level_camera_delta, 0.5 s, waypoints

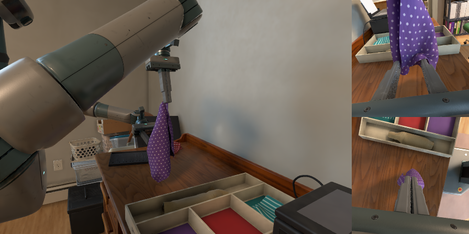R -32 77 778, 14 97 -22, -85 0 -53, 2. L -69 283 841, 50 31 -81, -85 0 -53, 46. Base. Camera 423, 0 18 98, 100 -2 0

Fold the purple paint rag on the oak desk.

R500500500500500500498 L500500500500500500500 B500500500
